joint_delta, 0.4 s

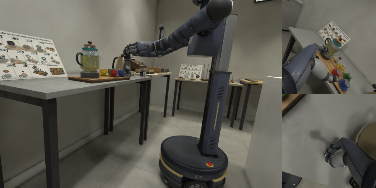R joints 61 19 -53 48 47 -94 35, 612 -222 819, -61 7 -79, 75 -27 -61, 0, tips 15 41 124, 24 53 125, 7 53 125, -10 43 56, -22 42 51. L joints 53 84 -86 136 152 47 6, 499 250 1018, 66 -70 -26, -72 -69 1, 88, tips 15 5 124, 24 -98 126, 7 -99 125, -10 -40 66, -21 -39 59. Torso joints 697. Base. Camera 318 1240 931, 12 -97 -19, -99 -13 7

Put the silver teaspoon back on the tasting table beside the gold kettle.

R496507502519501491508502t500498500i500502500m500503500r500500500l501500500 L500500500500500500500501t500501501i500500500m500500501l500500500 B500500500
